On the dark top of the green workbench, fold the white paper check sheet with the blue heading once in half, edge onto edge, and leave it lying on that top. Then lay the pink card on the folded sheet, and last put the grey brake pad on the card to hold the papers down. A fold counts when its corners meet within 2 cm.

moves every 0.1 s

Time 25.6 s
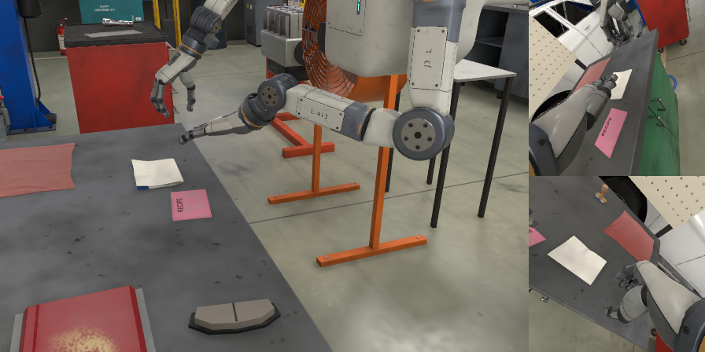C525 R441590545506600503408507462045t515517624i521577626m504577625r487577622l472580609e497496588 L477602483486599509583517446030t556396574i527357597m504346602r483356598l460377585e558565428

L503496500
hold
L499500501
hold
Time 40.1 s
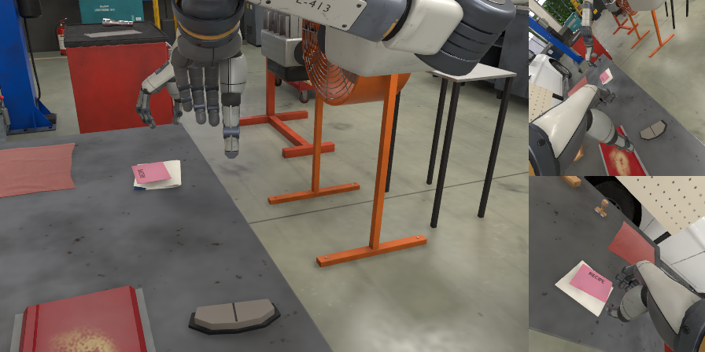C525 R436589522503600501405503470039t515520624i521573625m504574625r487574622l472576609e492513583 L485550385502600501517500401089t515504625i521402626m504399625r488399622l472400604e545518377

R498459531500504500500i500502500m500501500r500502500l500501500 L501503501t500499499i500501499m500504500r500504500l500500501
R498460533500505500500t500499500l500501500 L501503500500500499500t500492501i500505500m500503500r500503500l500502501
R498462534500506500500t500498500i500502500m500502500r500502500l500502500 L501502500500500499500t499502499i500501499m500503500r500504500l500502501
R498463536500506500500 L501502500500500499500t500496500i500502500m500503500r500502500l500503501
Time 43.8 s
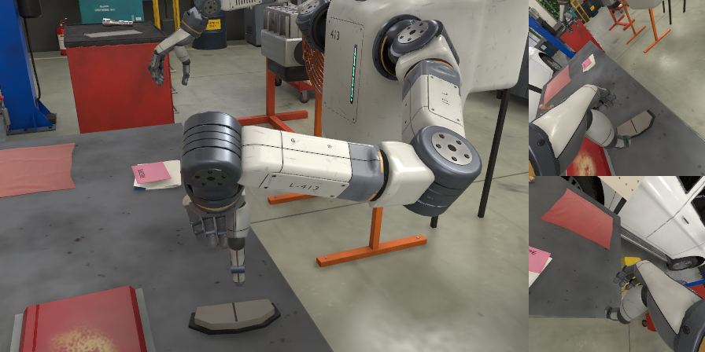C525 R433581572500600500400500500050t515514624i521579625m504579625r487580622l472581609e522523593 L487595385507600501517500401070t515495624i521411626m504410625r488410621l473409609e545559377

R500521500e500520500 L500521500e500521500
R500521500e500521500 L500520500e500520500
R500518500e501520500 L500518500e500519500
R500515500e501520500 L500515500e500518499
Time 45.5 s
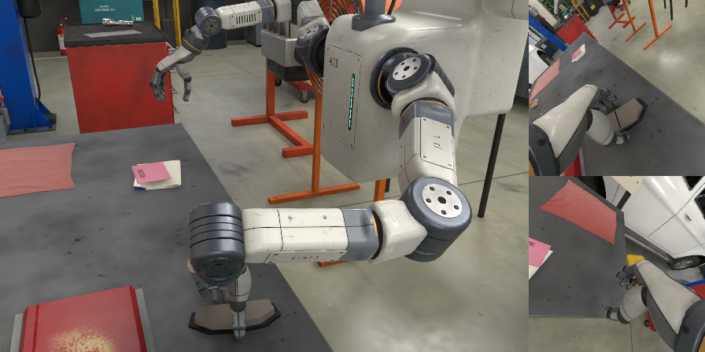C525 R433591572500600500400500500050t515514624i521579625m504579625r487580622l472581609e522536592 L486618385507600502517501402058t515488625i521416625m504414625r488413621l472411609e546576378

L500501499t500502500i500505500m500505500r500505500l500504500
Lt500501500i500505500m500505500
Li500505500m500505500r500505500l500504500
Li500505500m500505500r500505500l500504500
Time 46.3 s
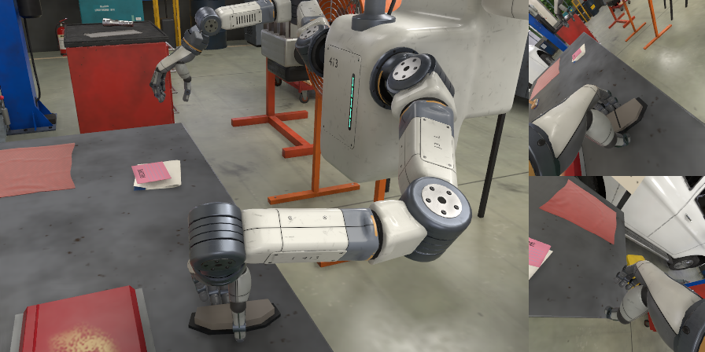C525 R433591572500600500400500500050t515514624i521579625m504579625r487580622l472581609e522536592 L486618385507600502517501402053t515492625i521425626m504423625r488424622l472421609e546576378

Lm500504501r500505500l500504500
Li500499500m500504501r500502500l500504500
Lm500505500r500499500l500504500
Lm500506500l500504500
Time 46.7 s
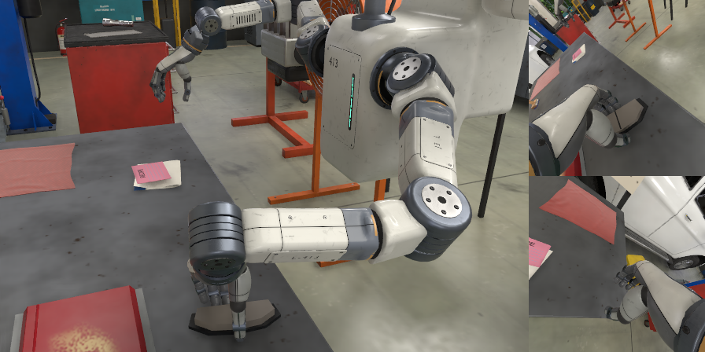C525 R433591572500600500400500500050t515514624i521579625m504579625r487580622l472581609e522536592 L486618385507600502517501402051t515492625i521425626m504427626r488426622l472427609e546576378

Lt500495500i500503500m500502500r500501500l500503500
Lt500484499i500508499m500504499
Lt501472496i500514497m500506498r500504499
Lt502465491i500517495m500510496r500505499
L500500500
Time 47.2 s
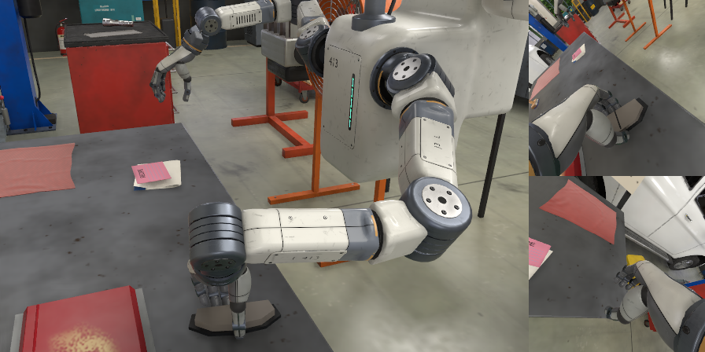C525 R433591572500600500400500500050t515514624i521579625m504579625r487580622l472581609e522536592 L486618385507600502518501402043t515486624i521428625m504428625r488428621l472429609e546576378

L500495500t503464490i499521494m500515496l500505500
L500486500
L500471500
L500462501
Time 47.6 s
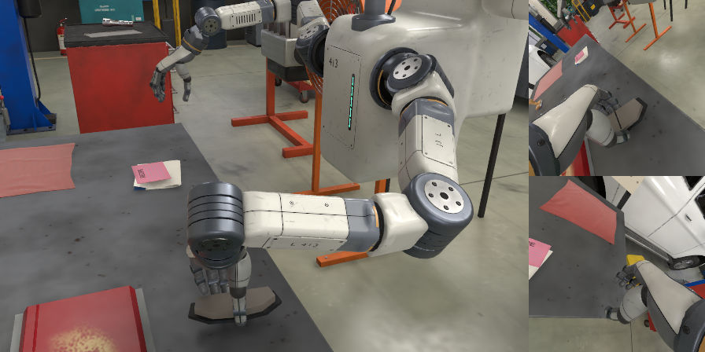C525 R433591572500600500400500500050t515514624i521579625m504579625r487580622l472581609e522536592 L487610385507600502518500402043t517486625i521428625m504429626r488429621l472434610e545574378

L500474501
L500491500
Lt500464490r500504499
L499499500
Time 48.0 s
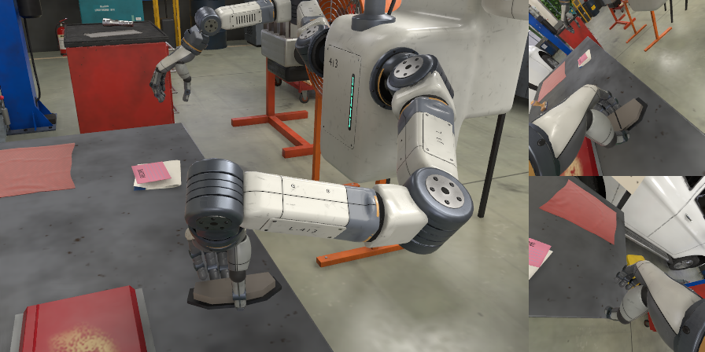C525 R433591572500600500400500500050t515514624i521579625m504579625r487580622l472581609e522536592 L487606385507600502518501402043t516486625i521428625m504429626r488429621l472434610e545572377

hold
L499499504500499500500
L491498521500493500500
L483497539500486500500
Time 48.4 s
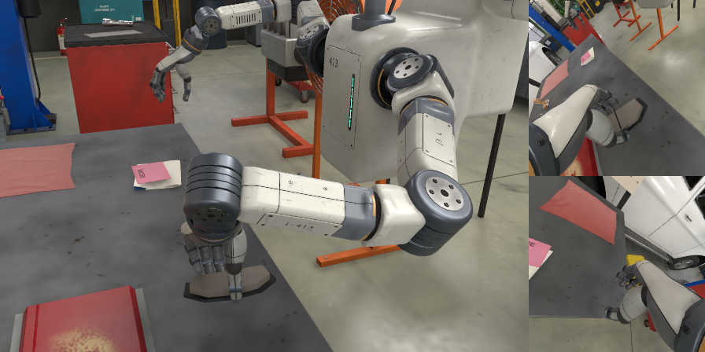C525 R433591572500600500400500500050t515514624i521579625m504579625r487580622l472581609e522536592 L484606391507600502525500403043t516487625i521429625m504429626r487429621l472434610e545573377

L479496548500483500500
L479497548500482500500e498506503
L480497547500482501500
L480497548501483501500
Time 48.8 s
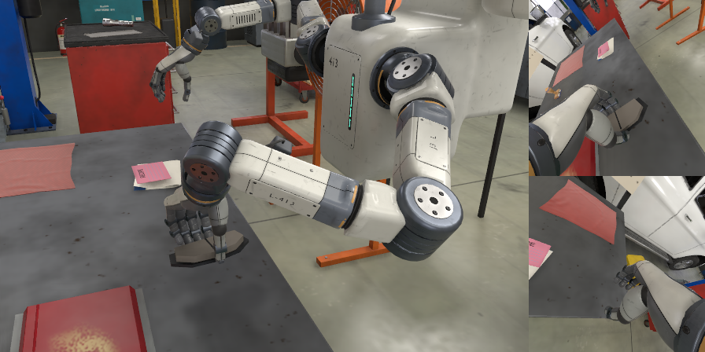C525 R433591572500600500400500500050t515514624i521579625m504579625r487580622l472581609e522536592 L474605412506600503550500413043t516486625i521429625m504429626r487429621l472434610e543576379

L479497549501483500500
L479497548500483500500
L479497549500482501500t499463490
L479497548501483501500
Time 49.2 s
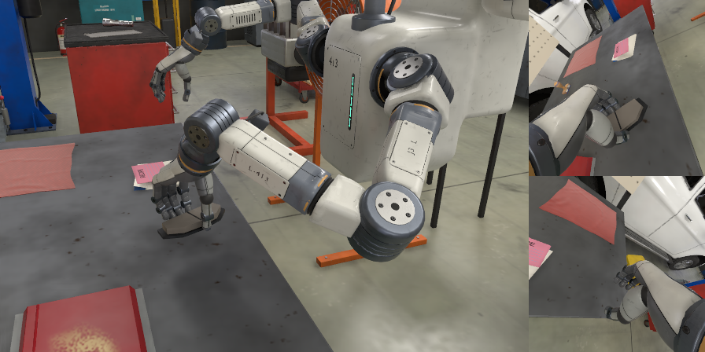C525 R433591572500600500400500500050t515514624i521579625m504579625r487580622l472581609e522536592 L465605433505600505570500429043t515487625i521429625m504429626r487429621l472434610e534580384

L479498547501484501500
L480498546500484500500
L481498545500484500500
L481497543500485501500
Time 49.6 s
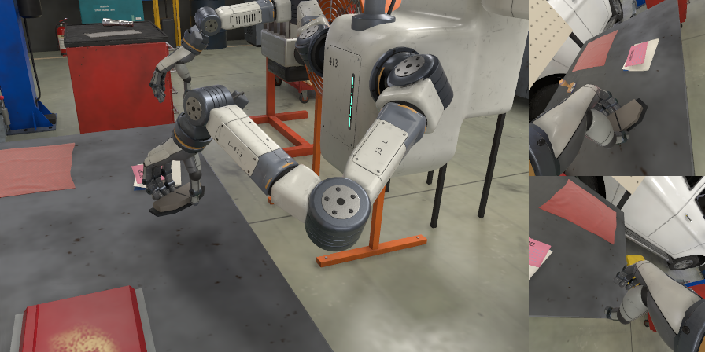C525 R433591572500600500400500500050t515514624i521579625m504579625r487580622l472581609e522536592 L456604453504600506585500447043t514487624i521429625m504429626r487429621l472434610e521583393

L482498542500486501500
L482498541500487500500
L483498539501488500500
L483498539501488500500
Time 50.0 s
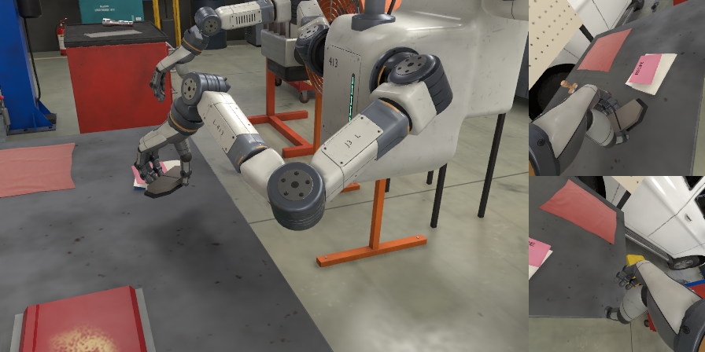C525 R433591572500600500400500500050t515514624i521579625m504579625r487580622l472581609e522536592 L448604471503600507594500465043t514487624i521429625m504429626r487429621l472434610e508583407

L484499539500489501500
L484499537500489501500
L485499535500490500500e483490533
L485498535500491500500e482480530
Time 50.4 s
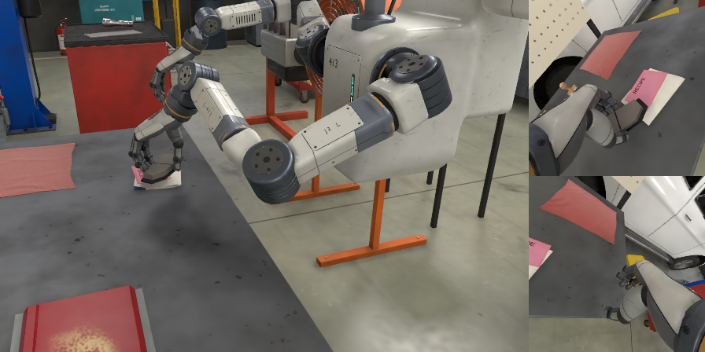C525 R433591572500600500400500500050t515514624i521579625m504579625r487580622l472581609e522536592 L440604487502600507598500480043t514487624i521429625m504429626r487429621l472434610e499581423

L486498534500491500500e484476527
L486499533500491500500e487475528
L485503535500492501500e489475533
L485507535500492501500e492476537
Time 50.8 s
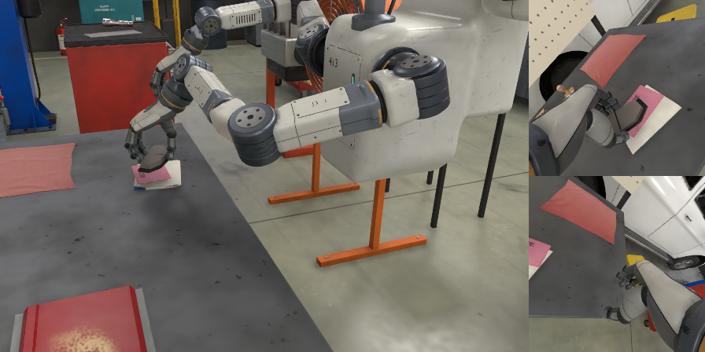C525 R433591572500600500400500500050t515514624i521579625m504579625r487580622l472581609e522536592 L434605502500600507600500493043t514487624i521429625m504429626r487429621l472434610e493570437

L488512529500493500500e497483533
L491515521500495500500e500489526
L495518511e501496514
L498519504e501500504
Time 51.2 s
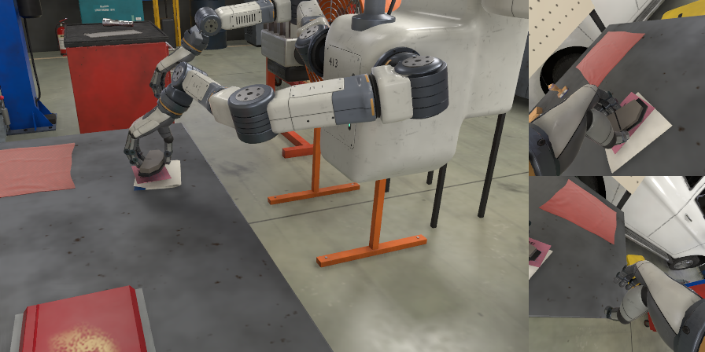C525 R433591572500600500400500500050t515514624i521579625m504579625r487580622l472581609e522536592 L430613510500600506600500499043t514487624i521429625m504429626r487429621l472434610e492565449

L500515500t502463490i500520495m501514495e501503499
L500510499e501504499
L500506499e501503499
L500504500e501502500
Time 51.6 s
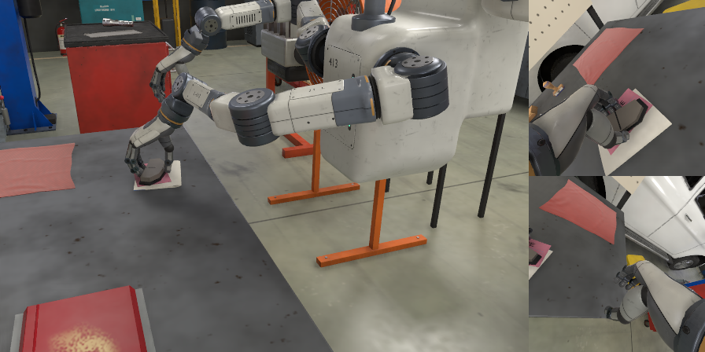C525 R433591572500600500400500500050t515514624i521579625m504579625r487580622l472581609e522536592 L430617510500600507600500499043t515487625i521429626m504429626r487429621l472434610e493566449

Le501501500
hold
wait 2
L501501500t501471494i499515496m501511497r500503500
Lt500490499i500505499m500504499r500501500
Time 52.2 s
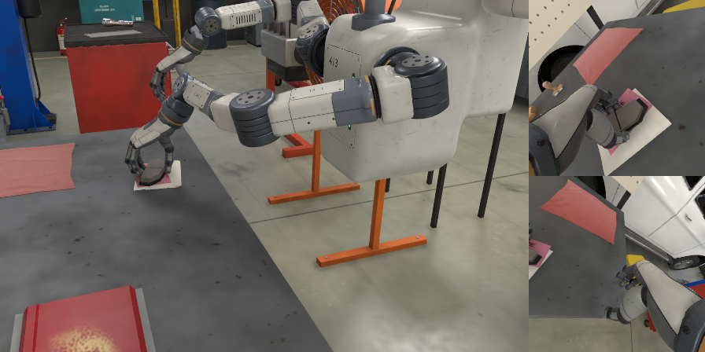C525 R433591572500600500400500500050t515514624i521579625m504579625r487580622l472581609e522536592 L430617510500600507600500499043t515487625i521429626m504429626r487428622l472434610e493567449

Lt500501500i500499500m500499500r500499500l500499500
Lt500503500i500497500m500497500r500497500l500496500
Lt500504500i500495500m500495500r500495500l500494500
Lt500504500i500489500m500488500r500491500l500487500
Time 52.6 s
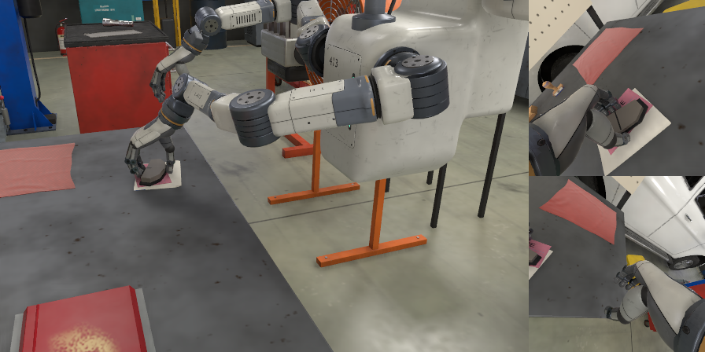C525 R433591572500600500400500500050t515514624i521579625m504579625r487580622l472581609e522536592 L430618510500600506600500499050t515491625i521426626m504427625r487425622l472430610e493567449

Lt500500499i500492500m500488500l501488500
Lt500497500i500496500m500490500l500491499
L499498500t500499500i500497500m500491500r500496500l500494500
L500487499m500493500l500496500
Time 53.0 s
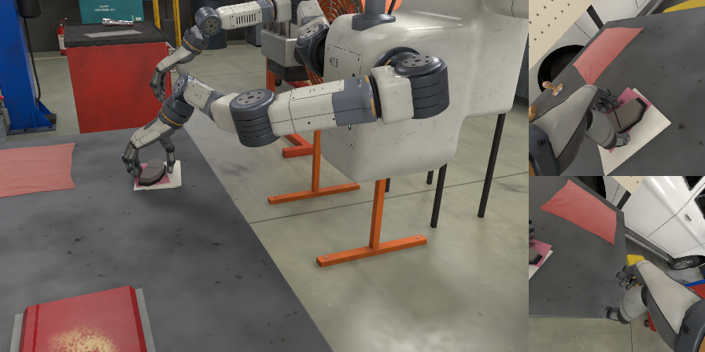C525 R433591572500600500400500500050t515514624i521579625m504579625r487580622l472581609e522536592 L430617510500600506600500499060t515490624i521418626m504414625r487418622l473417609e493567449

L501475498t500502500i500497500m500497500r500496500l500495500
L503470494m500502500e496482488
L507469488i500498500r500498500e494475482
L513470480t500501500l500499500e496476470
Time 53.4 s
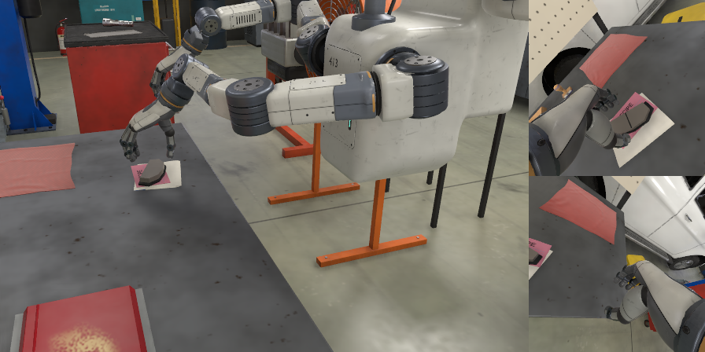C525 R433591572500600500400500500050t515514624i521579625m504579625r487580622l472581609e522536592 L432605507500600507600501499064t515492624i521415626m504412625r487414622l473412609e491559444

L518473473r500499500l500499500e498475464
L521476467e502480458
L523479464e506487457
L525482462e509489457
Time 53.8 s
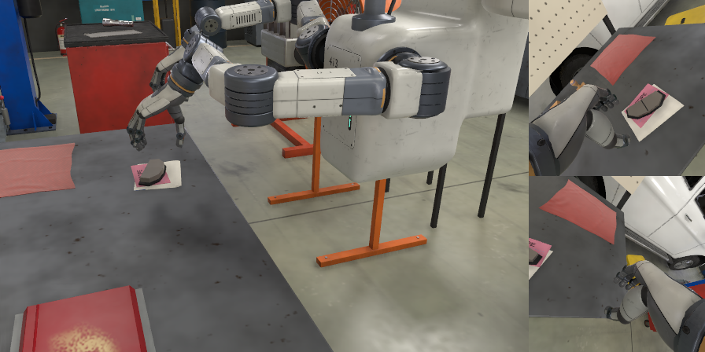C525 R433591572500600500400500500050t515514624i521579625m504579625r487580622l472581609e522536592 L441594494499600507600501499065t515493624i521414626m504413625r487413622l473411609e492551426

L523486466
L515491478
hold
L500501499
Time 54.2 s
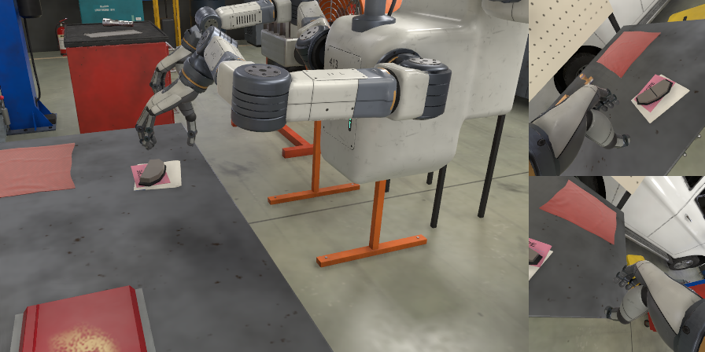C525 R433591572500600500400500500050t515514624i521579625m504579625r487580622l472581609e522536592 L447590484499600507600501499065t515493624i521414626m504413625r487413622l473411609e495548416

hold
hold
hold
hold
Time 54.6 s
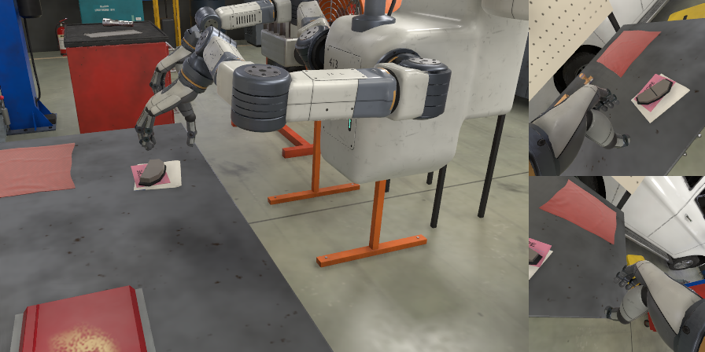C525 R433591572500600500400500500050t515514624i521579625m504579625r487580622l472581609e522536592 L447590484500600507600500499065t515493624i521414626m504413625r487413622l473411609e495548416

hold
hold
hold
hold
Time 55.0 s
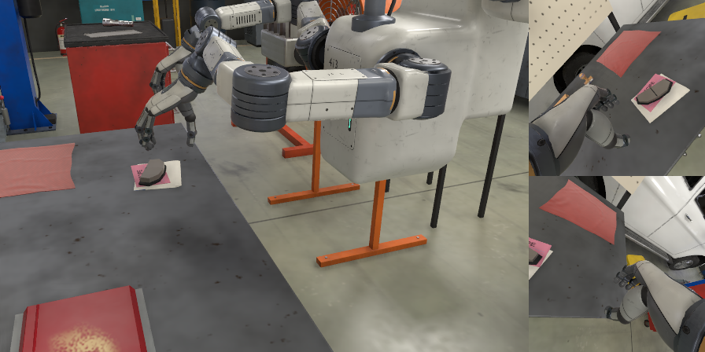C525 R433591572500600500400500500050t515514624i521579625m504579625r487580622l472581609e522536592 L447590484500600507600500499065t515493624i521414626m504413625r487413622l473411609e495549416

done
